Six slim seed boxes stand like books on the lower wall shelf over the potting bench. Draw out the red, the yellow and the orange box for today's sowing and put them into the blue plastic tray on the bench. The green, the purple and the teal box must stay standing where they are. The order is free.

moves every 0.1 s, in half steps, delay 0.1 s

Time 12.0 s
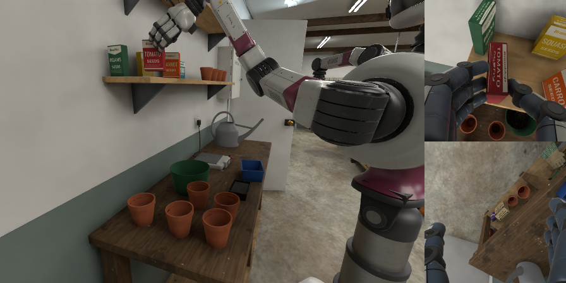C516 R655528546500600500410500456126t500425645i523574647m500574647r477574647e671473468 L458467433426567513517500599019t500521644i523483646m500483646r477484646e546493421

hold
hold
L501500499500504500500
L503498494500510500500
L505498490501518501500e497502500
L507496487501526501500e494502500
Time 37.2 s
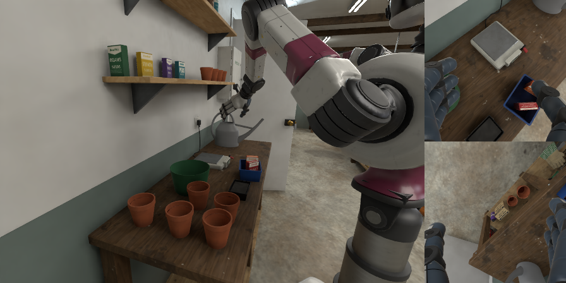C516 R655528546500600500410500456126t500425645i523574647m500574647r477574647e671473468 L528535501470572562591502542095t500557645i523445646m500444647r477445646e536454396

L442410464504480502500
L442410464506482503500e490464449
L439410464506482503500e493468452
L439408464503480503500
L440410466504480502500
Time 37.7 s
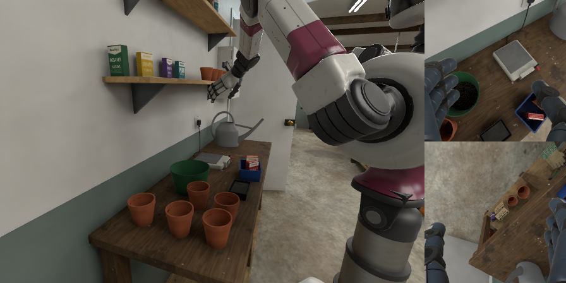C516 R655528546500600500410500456126t500425645i523574647m500574647r477574647e671473468 L512511491458569559582501557095t500557645i523445646m500444647r477445646e532445382

L437412466506480503500
L434416466506480503500
L429422466503480503500
L423430465503478503500
L413440467504476504500
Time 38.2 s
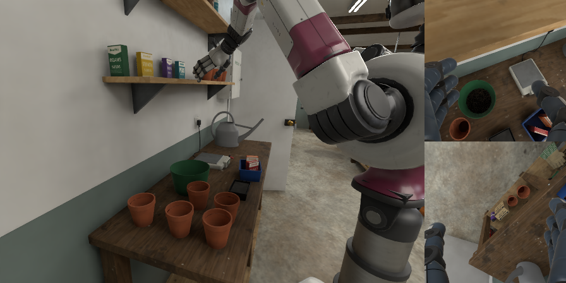C516 R655528546500600500410500456126t500425645i523574647m500574647r477574647e671473468 L495488482447566553571500570095t500557645i523445646m500444647r477445646e528441372

L406448468504474504500e494500494
L400454468503474506500
L400458468503476506500
L399464469501478504500
L398470470501480501500
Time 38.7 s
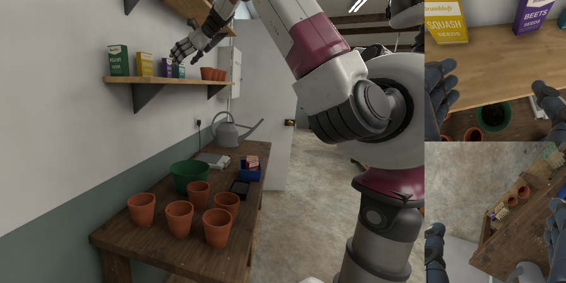C516 R655528546500600500410500456126t500425645i523574647m500574647r477574647e671472468 L471474472434562542554500584095t500557645i523445646m500444647r477445646e525442370

L405476472501484501500
L420482477500488503500
L441486484500492503500
L462490489501494501500
L482496495
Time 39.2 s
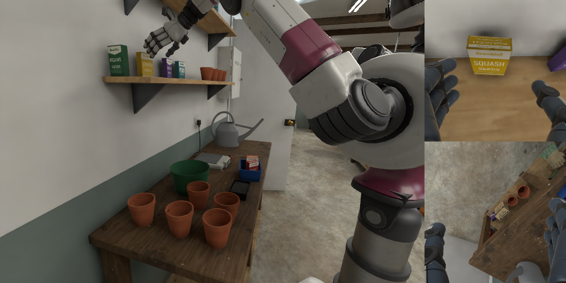C516 R655528546500600500410500456126t500425645i523574647m500574647r477574647e671472468 L448468465429562534543500590095t500557645i523445646m500444647r477445646e518447373

hold
hold
hold
hold
L496502501t500496500i500505500m500504500r500505500
L489504505i500502500m500502500r500502500
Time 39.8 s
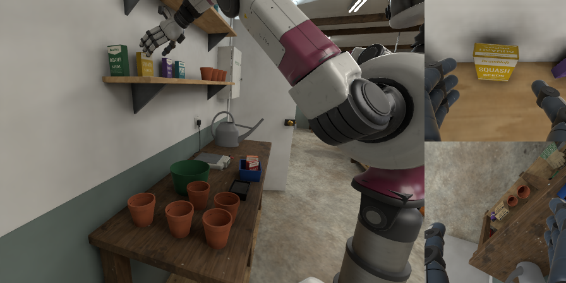C516 R655528546500600500410500456126t500425645i523574647m500574647r477574647e671472468 L446468465428561533542500591095t500557645i523445646m500444647r477445646e517448373

L480508511t500491501i500505501m500504501r500505501
L473512515t500501500i500501500m500501500r500501500
L467516517t500495500i500505500m500504500r500505500
L461516517t500501500i500501500m500502500r500501500
L464514517t500496500i500503500m500502500r500503500
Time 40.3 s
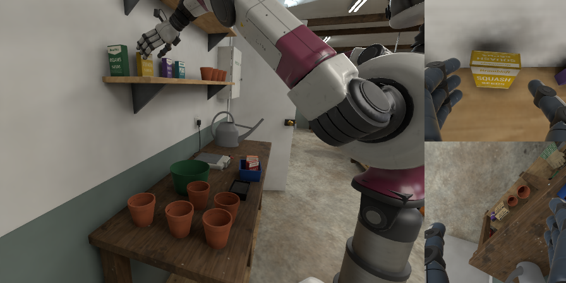C516 R655528546500600500410500456126t500425645i523574647m500574647r477574647e671472468 L440470467428562533542500591086t500553646i523449647m500448647r477449647e515453378

L468514516t500501500i500499500m500500499r500499500
L478510512m500500499
L484506507m500499500
Lt500501499
hold
